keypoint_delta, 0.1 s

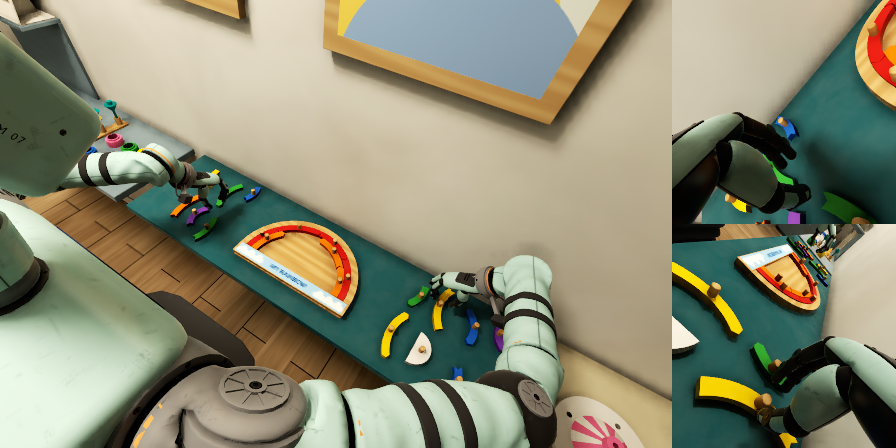R 306 663 353, 0 100 0, -80 0 60, 27, tips 13 20 105, 20 59 106, 5 59 105. L -276 641 606, 2 100 0, -61 1 -79, 27, tips 13 -20 105, 20 -59 105, 5 -59 105. Base. Camera 707, 6 76 65, 100 -8 0

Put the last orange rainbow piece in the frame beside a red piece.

R500500500504500497496500503t500500500i499500500m500500500 L447505521498500498494501501t500501500i500500500 B500500500
